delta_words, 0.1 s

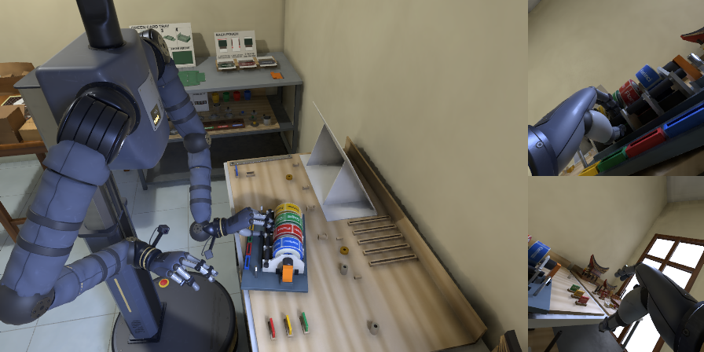R -162 753 517, 74 57 -35, 52 -82 -24, 93, tips 15 -7 124, 24 101 125, 6 101 125, -10 40 66, -21 39 59. L 10 823 755, 88 47 8, -47 88 2, 21, tips 15 -29 125, 23 -65 125, 6 -65 126, -10 -40 65, -21 -40 59. Base. Camera 891, 0 62 79, 100 1 0

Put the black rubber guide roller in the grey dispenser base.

R right 0 open 1t500500500i500500500m500500500r500500500l500500500 L up 1 near 1 open 1t500500500i500498500m500500500r500500501l500500500 B500500500
